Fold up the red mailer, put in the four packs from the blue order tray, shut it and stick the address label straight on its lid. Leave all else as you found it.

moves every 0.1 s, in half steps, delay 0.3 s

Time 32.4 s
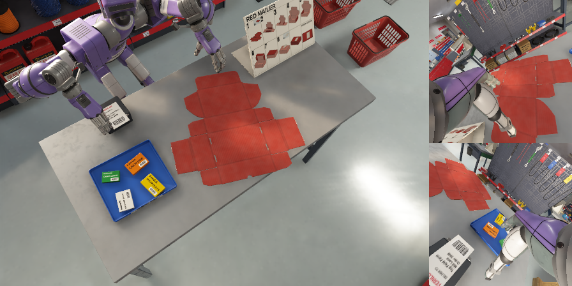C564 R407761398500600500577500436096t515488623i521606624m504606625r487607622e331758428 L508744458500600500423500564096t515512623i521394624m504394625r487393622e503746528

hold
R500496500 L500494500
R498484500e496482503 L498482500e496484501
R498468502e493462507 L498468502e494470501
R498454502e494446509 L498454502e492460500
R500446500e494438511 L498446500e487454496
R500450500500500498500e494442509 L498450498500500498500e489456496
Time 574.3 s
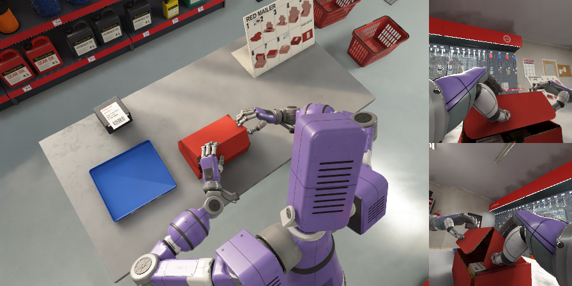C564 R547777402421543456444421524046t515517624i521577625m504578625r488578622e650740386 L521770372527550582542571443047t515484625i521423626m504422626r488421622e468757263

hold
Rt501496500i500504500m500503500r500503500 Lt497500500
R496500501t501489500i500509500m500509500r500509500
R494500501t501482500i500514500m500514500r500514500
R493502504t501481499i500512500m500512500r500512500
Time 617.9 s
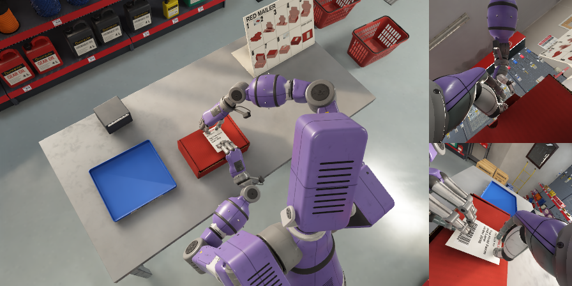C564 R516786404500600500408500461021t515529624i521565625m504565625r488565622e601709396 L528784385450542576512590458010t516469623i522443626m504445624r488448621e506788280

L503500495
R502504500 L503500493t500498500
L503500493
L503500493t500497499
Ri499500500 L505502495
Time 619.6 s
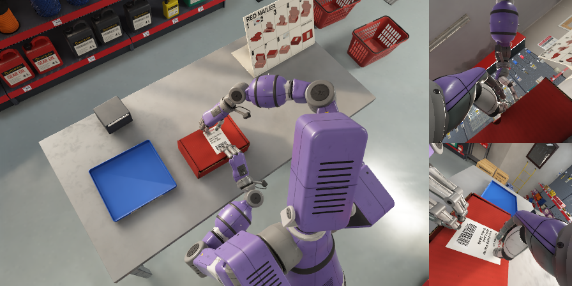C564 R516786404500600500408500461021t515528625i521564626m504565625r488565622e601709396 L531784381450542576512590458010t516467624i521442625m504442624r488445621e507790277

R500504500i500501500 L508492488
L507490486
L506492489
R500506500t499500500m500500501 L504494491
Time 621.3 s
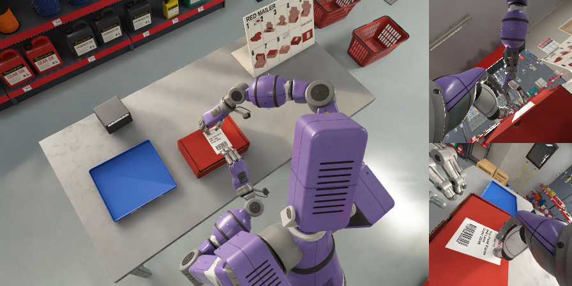C564 R516786404500600500408500461021t515529625i521565626m504564625r488565622e601709396 L529776370453543577512590457041t515481625i521425626m504426625r488425621e503789270

L436476464497510495500t500516499i500487500m500482500r500482499
L435478462497510495500t500511498
L436478464499510494500i500495499e435422438
Ri500500499 L436480466499510494500r500498500
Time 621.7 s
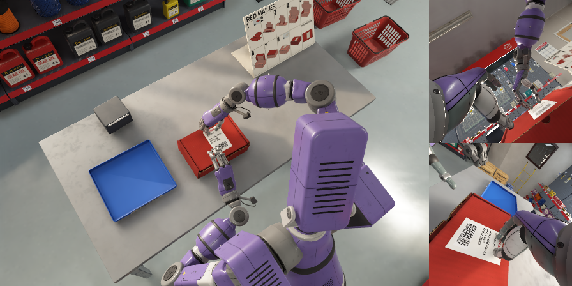C564 R516786404500600500408500461021t515529625i521565626m504564625r488565622e601709396 L518770362461546580512588455087t515503625i521402626m504402626r488404622e489781259

L432482467497510495500
L430486467497510495500
Ri500500501 L429488469497510495500
L429492471497510495500
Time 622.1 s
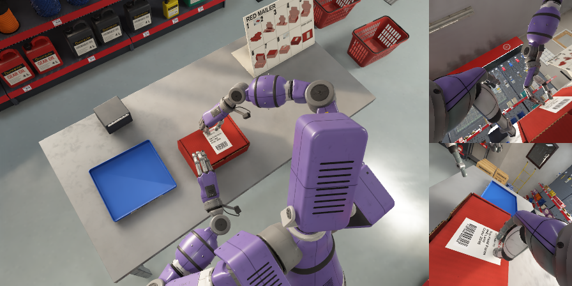C564 R516786404500600500408500461021t515528625i521564625m504565625r488565622e601709396 L505766354469549581512587452096t515512623i521395625m504394625r488393621e476765246

L429494473499510496500
Rt500500499 L443498479499508496500
R502504502 L458498486
L478500494500502498500
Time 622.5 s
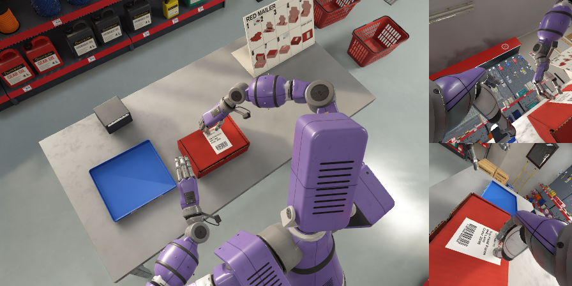C564 R516786404500600500408500461021t515528625i521564626m504565625r488565622e601709396 L490763347478552582512585449096t515512623i521395624m504393625r488393621e469744232

Rt500500501
R500506500i501500500
Ri501500499
Rm500499500
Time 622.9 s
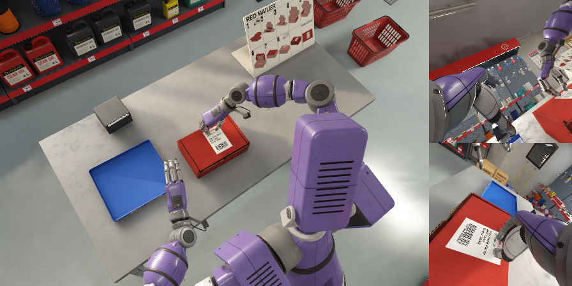C564 R516786404500600500408500461021t515528624i521565626m504565625r488565622e601709396 L483763345481553583512585449096t515512623i521395624m504393625r488393621e469733227

Rt500501500
hold
R502504500i499500501
hold
R500504500
Rt500500499
Rm500501500
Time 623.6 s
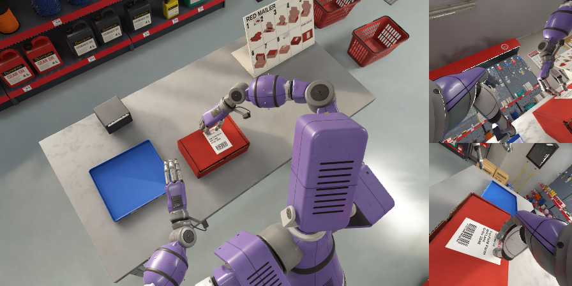C564 R516786404500600500408500461021t515529625i521565625m504564625r488565622e601709396 L483763345481553583512585449096t515512623i521395624m504393625r488393621e469733227

hold
hold
Rt500500501
R500506502i501501500
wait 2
R500504500
Rt500499500
R500506500
Ri499501500
R502504500
hold
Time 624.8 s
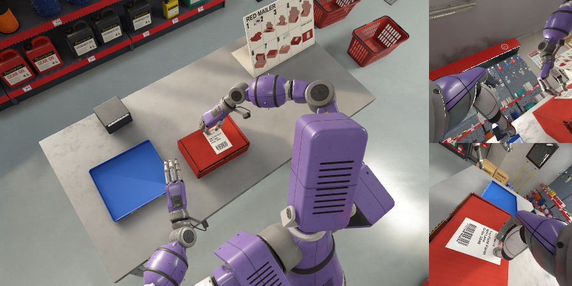C564 R516786404500600500408500461020t515529624i521565625m504565625r488565622e601709396 L483763345481553583512585449096t515512623i521395624m504393625r488393621e469733227

Rt500499500
R500506500
Rm500500501
R500504500
hold
R500506502
R502508502
R502510502
R502512500
R502514500i501500500
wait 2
R502514502
R502514500m499502500
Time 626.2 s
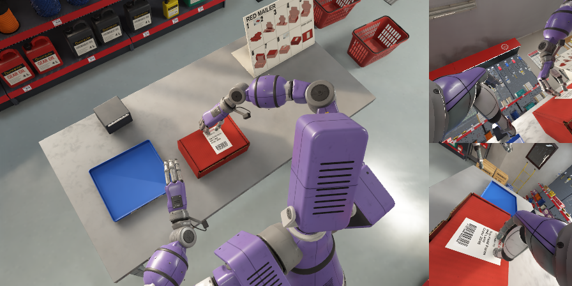C564 R515786404499600500408500461021t515528624i521565625m504564625r488565622e601709396 L483763345481553583512585449096t515512623i521395624m504393625r488393621e469733227

R505514495
R510514488m499502501
R513514483i499500500
R515514481m500501501
R515514481t503499501m501501501
R514514479
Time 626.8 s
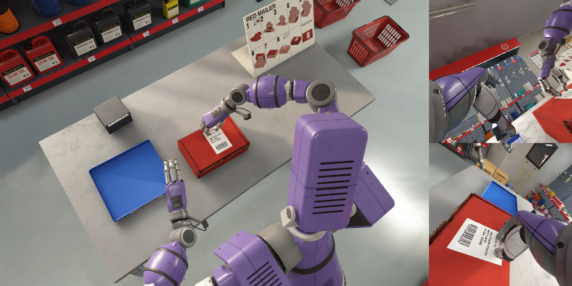C564 R516786403499600501408500461020t513529624i521565625m503565625r488565622e602709396 L483763345481553583512585449096t515512623i521395624m504393625r488393621e469733227

R514516479t504499502
R515516481t505498501i501500501
R516516480m500502501
R516516478t507497501
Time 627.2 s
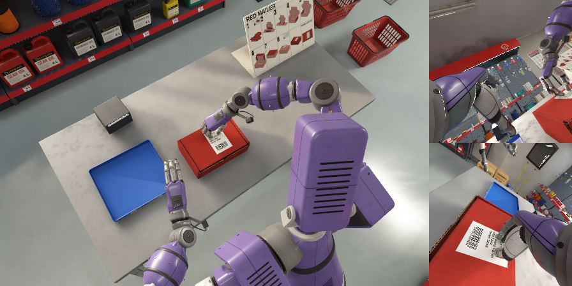C564 R518787399499600501408500461019t512530624i520565625m504564625r488565622e604707396 L483763345481553583512585449096t515512623i521395624m504393625r488393621e469733227

R516516478t506497501i500501500
R516514478t505497501
R516514480
R515514481t504497501
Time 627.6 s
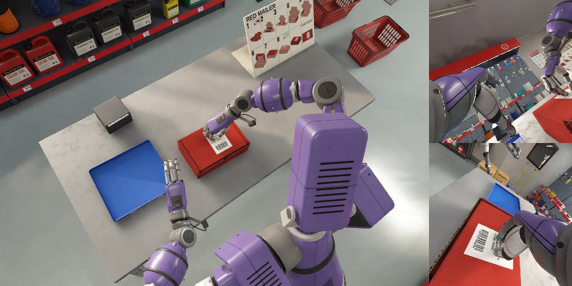C564 R520787396499600501408500461019t515530624i521564626m504565625r488565622e606705396 L483763345481553583512585449096t515512623i521395624m504393625r488393621e469733227

R515514481t503496501
R515514481m500501500
R516514480
R516514478t503496500
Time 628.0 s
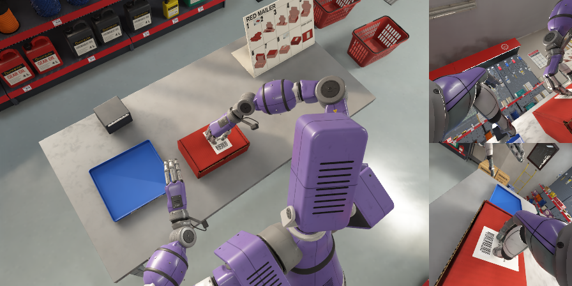C564 R522787393499600501408500461020t516530625i521565626m504565625r488565622e608703396 L483763345481553583512585449096t515512623i521395624m504393625r488393621e469733227

R515514481498500498500
R515514481t503497500
Ri500501500m500500501
Rt501498501
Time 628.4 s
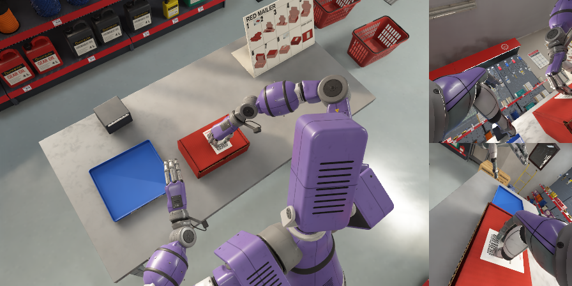C564 R525787389500600501408500461021t516529624i521565625m504566625r488565622e609701396 L483763345481553583512585449096t515512623i521395624m504393625r488393621e469733227

R505514497t500502499i500499499m501500500
Rt499508498i500496499m500499499
hold
Rt500510498i500496499m500498500
Rt501510498i500497499
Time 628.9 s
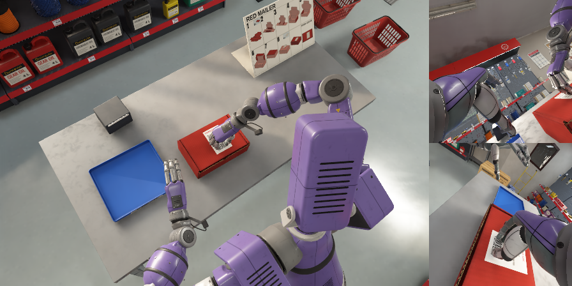C564 R526787387499600500408500461022t516527624i521565625m504565625r488565622e610700395 L483763345481553583512585449096t515512623i521395624m504393625r488393621e469733227

Rt501508498
Rt501503500i500500501
Rt500498501i500502501
Rt500496501i500504501
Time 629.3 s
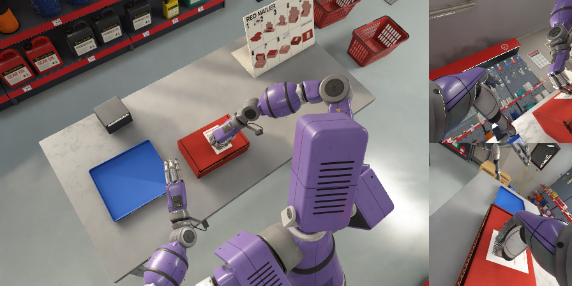C564 R526787387500600500408500461011t515535622i521559624m504563624r488565622e610700395 L483763345481553583512585449096t515512623i521395624m504393625r488393621e469733227

Rt499495501m500502501
Rt499494502i500505502
hold
Rt499494502
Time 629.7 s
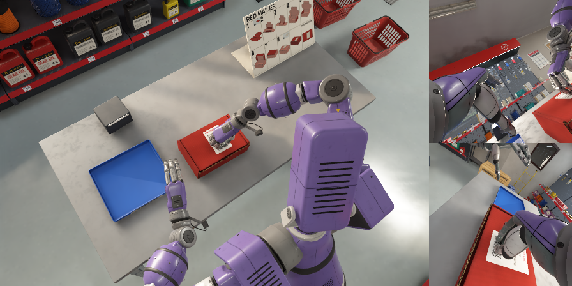C564 R526787387499600500408499461008t516537622i521559623m504562623r488565622e610701396 L483763345481553583512585449096t515512623i521395624m504393625r488393621e469733227

Rm500502501
Ri500505501
hold
Rt499494501m500503501
Rt499490502i501508502m500506502r500503500
Rt499485502i501513502m500511502r500508500
R502510500t500483501i500515501m500513501r500510500
Rt500484501i500514501m500512501r500508500
Rt500487501i500512501m500510501
R502510500t500490501i500510501
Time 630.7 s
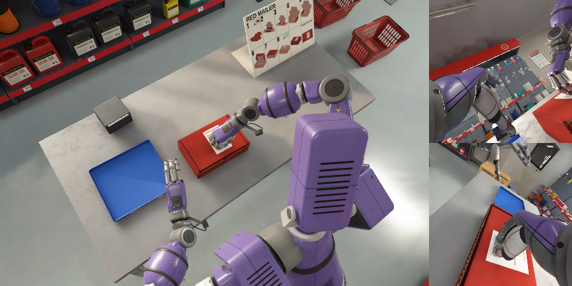C564 R526787387500600500408500461017t515532623i521563625m504565624r488569622e610700396 L483763345481553583512585449096t515512623i521395624m504393625r488393621e469733227

Rt499491500i500509500m500506501
Rt499493500i500507500
Ri500505500m500504501
R502510502t500500501i500502500
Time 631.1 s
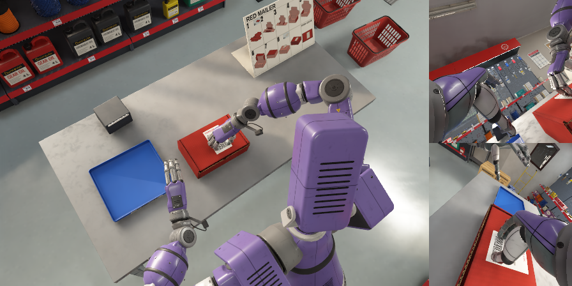C564 R526787387500600500408500461042t515518624i521575625m504576625r488576622e610700396 L483763345481553583512585449096t515512623i521395624m504393625r488393621e469733227

R498508509t500508500i500496500m500500501
R493508516t501515498i500492499m500498500
R490508520t500518497i500490499m500496500
R488508521i500493500m500496500
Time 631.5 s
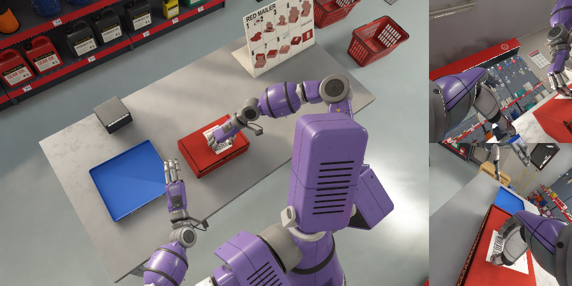C564 R526787387500600500408500461049t515515624i521580625m504577624r488576622e610700396 L483763345481553583512585449096t515512623i521395624m504393625r488393621e469733227

R490508520t500502500i500497500m500499501
R490506520t499487503i500507502m499504502
R490506520i500510501m499506502
R488508521t499489501i500510501m499507502
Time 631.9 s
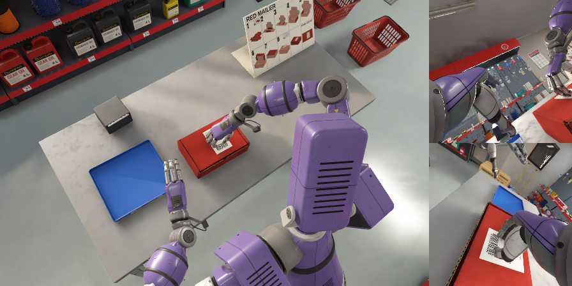C564 R524787390500600500408500460024t516532622i521569624m505572624r488576622e609702396 L483763345481553583512585449096t515512623i521395624m504393625r488393621e469733227

R488510521t498492500i499507500
R490508520t497493500
R490508520i500501500m500504501
R490508520i500499500
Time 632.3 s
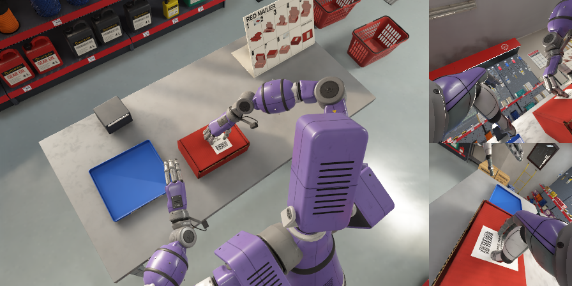C564 R522787394500600500408500461042t517520624i521578625m504575625r488576622e607704396 L483763344481553583512585449096t515512623i521395624m504393625r488393621e469733227

R488508521t498499500m499504502
R488508521t498500500i500498501
R490508520t498501500i500497500
R490510520t499502500
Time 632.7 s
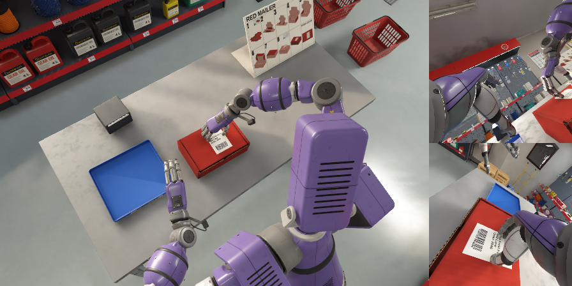C564 R519787398500600500408500461049t515514624i521580625m504577625r488576622e605706396 L483763345481553583512585449096t515512623i521395624m504393625r488393621e469733227

R490510520t500502500i500497499
R490510520t500503500i500499500m500502501
hold
hold
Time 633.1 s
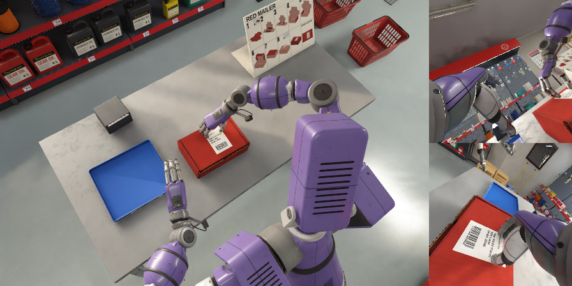C564 R517786401499600500408499460047t514515624i521577625m504577625r488576622e603708396 L483763345481553583512585449096t515512623i521395624m504393625r488393621e469733227

Rt499503500
hold
Rm499502502
hold
Rt499503500
R501510504
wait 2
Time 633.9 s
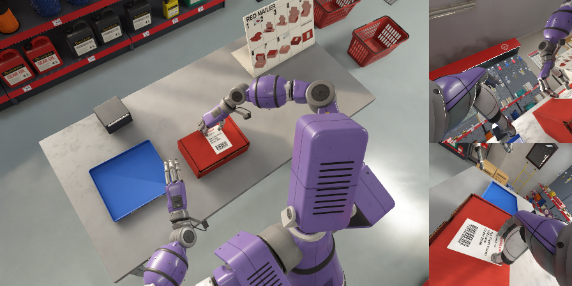C564 R516786403499600500408499460044t514517625i521576626m504576625r488576622e601709396 L483763344481553583512585449096t515512623i521395624m504393625r488393621e469733227

Rt500501499m498502501
hold
hold
Rt501499500m499502501
Rt501498501
hold
Rm500502501
Rt500498500
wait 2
Rt499497500
hold
